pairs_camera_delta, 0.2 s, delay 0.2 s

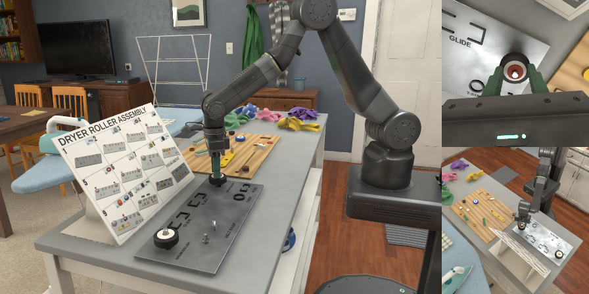R -15 79 1062, 4 94 33, -14 -32 94, 41. Base. Camera 484, -4 -94 -33

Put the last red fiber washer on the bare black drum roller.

position x=+14 y=-46 z=+12 | base forward=+0 left=+0 turn_left=+0.0
